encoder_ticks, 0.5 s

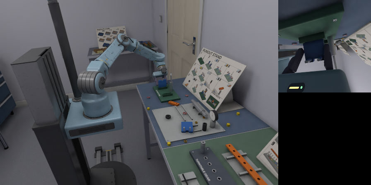R joints -63 71 -46 76 -19 82 98, 541 257 51, 2 -72 -70, 100 -1 3, 59. Torso joints 536. Base. Camera 165 -891 611, 13 88 -46, 98 -19 -8
1331,2854,1530,2917,1835,2985,3159,59,536,0,0,2048

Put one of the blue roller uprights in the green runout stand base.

1335,2857,1530,2912,1835,2991,3160,60,536,0,0,2048
